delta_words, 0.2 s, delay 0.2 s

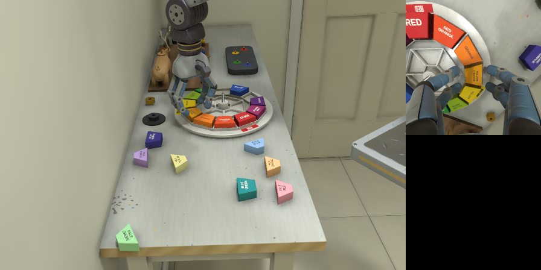R -48 494 931, 0 100 0, -86 0 -51, 47, tips 19 -32 146, 18 32 146, -18 31 146, -18 -31 146. Base. Camera 550, -2 54 84, 100 5 0

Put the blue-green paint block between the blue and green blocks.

R right 20 up 10 near 56 cw 6 open 1t500500500i500500500m500501500r500500500
